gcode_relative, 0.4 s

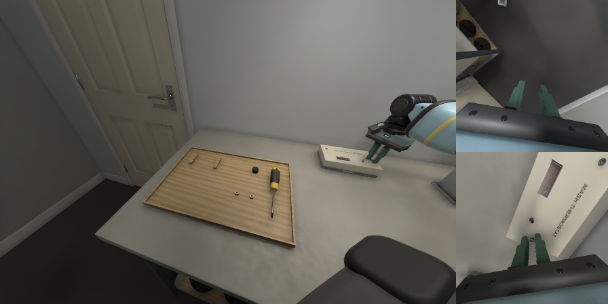R 392 -748 59, 1 1 -100, 100 -7 1, 14. L 518 537 106, -1 1 -100, 0 100 1, 30. Base. Head -25 36. Camera 209 -37 429, 73 -34 -59, -42 -91 0

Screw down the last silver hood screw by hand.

T1 G91 G1 X-0.1 Y0.0 Z0.0 A-0.9 B-0.2 C47.4 S13.7
